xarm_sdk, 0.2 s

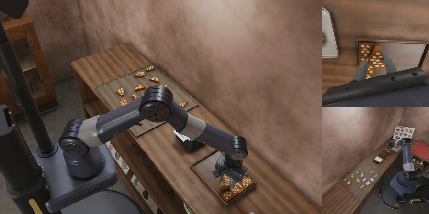R 534 -342 68, -1 0 -100, -42 91 1, 43. Base. Camera -22 -787 1130, 35 63 -69, 87 -49 0
arm.set_servo_cartesian([534.4, -341.8, 67.9, 179.7, -0.2, -155.3])
arm.set_gripper_position(329)
base.move(0.0, 0.0, 0.0)

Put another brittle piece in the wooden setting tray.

arm.set_servo_cartesian([533.6, -340.6, 61.0, 179.7, -0.2, -155.3])
arm.set_gripper_position(294)
base.move(0.0, 0.2, 0.0)
